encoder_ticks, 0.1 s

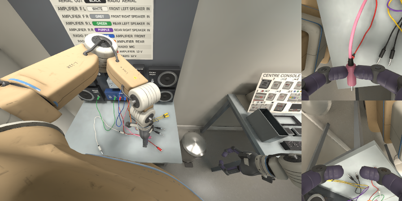R joints 73 59 -99 121 -48 -12 -22, 315 -219 170, 12 42 -90, -96 27 0, 20, tips 0 -19 130, 0 18 131. L joints 90 13 -112 125 -70 -14 39, 251 133 178, 1 -3 -100, 94 33 0, 6, tips 0 11 129, 0 -12 129. Torso joints 589. Base. Head 26 50. Camera 86 31 713, 57 28 -77, 43 -90 0
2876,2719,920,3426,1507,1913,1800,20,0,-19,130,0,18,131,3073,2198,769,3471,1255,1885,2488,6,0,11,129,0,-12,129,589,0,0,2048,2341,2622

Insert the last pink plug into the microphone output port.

2877,2717,915,3425,1510,1911,1799,20,0,-19,130,0,18,131,3168,2209,791,3490,1254,1993,2716,0,0,-3,119,0,11,113,590,0,0,2048,2341,2622
